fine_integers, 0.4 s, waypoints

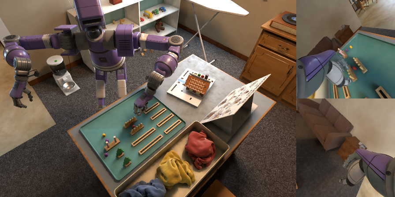R 458 -367 1002, 0 0 -100, 90 -43 0, 34, tips 15 22 125, 24 71 126, 6 71 125, -10 40 66. L 485 285 938, 12 6 -99, -58 81 -2, 27, tips 14 -26 124, 24 -67 125, 6 -68 125, -10 -40 66. Base. Camera 1143 317 1816, -65 1 -76, 1 100 -1
45799,-36714,100170,-26523,-16801,-13,3353,1519,2222,12485,2372,7062,12591,608,7090,12549,-982,4034,6620,48478,28528,93777,-9261,28637,264,2652,1450,-2595,12435,2408,-6737,12489,590,-6757,12486,-992,-4040,6566,0,0,0

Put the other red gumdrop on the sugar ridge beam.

45782,-36702,100142,-26513,-16800,-25,3374,1532,2221,12487,2370,7067,12589,605,7076,12545,-983,4029,6555,52188,23541,89424,-9031,28697,237,2598,1481,-2670,12350,2410,-6733,12491,587,-6716,12482,-990,-4039,6575,-9,11,5
